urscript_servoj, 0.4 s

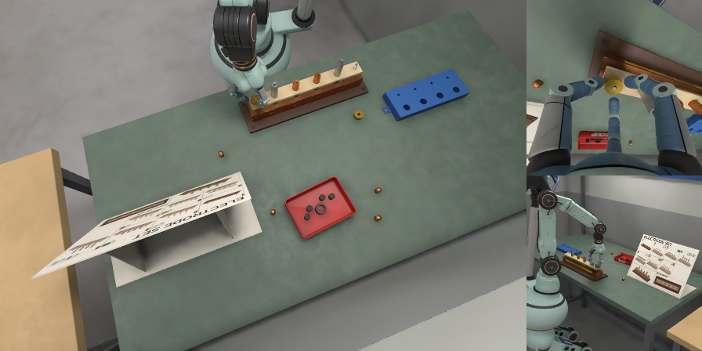R joints 15 -14 131 10 56 -110, 263 -43 100, -2 10 -99, 0 99 10, 35, tips 0 -26 147, 22 13 147, -22 12 146. Torso joints 166. Base. Camera 716 -91 760, -30 4 -95, 19 98 -2
servoj([0.2564, -0.2526, 2.2811, 0.1734, 0.9745, -1.9260])
rq_move(192)
set_thumb([0.000, -0.026, 0.147])
set_index([0.022, 0.013, 0.147])
set_middle([-0.022, 0.012, 0.146])
set_torso([0.166])
set_base([0.000, 0.000, 0.0000])

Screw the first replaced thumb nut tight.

servoj([0.2548, -0.2363, 2.2985, 0.1785, 0.9409, -2.4659])
rq_move(233)
set_thumb([0.000, -0.021, 0.147])
set_index([0.014, 0.009, 0.147])
set_middle([-0.016, 0.009, 0.146])
